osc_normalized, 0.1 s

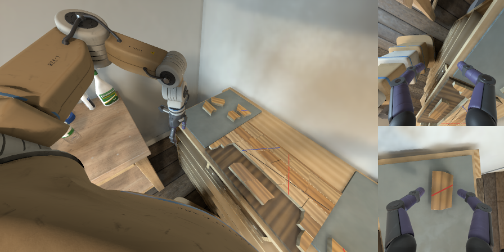R 433 -708 71, 32 -25 -91, -62 -78 0, 69, tips 0 -43 146, 0 42 146. L 372 220 127, -1 0 -100, 100 0 -1, 68, tips 0 43 146, 0 -42 146. Base. Camera 86 31 603, 57 28 -78, 43 -90 0

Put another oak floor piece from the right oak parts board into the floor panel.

[-0.006, -0.003, -0.055, 0.001, 0.001, -0.007, -0.09, 0.000, 0.000, 0.000, 0.000, 0.000, 0.000, 0.000, 0.000, 0.000, 0.000, 0.000, 0.000, -0.09, 0.000, 0.000, 0.000, 0.000, 0.000, 0.000, 0.000, 0.000, 0.000]
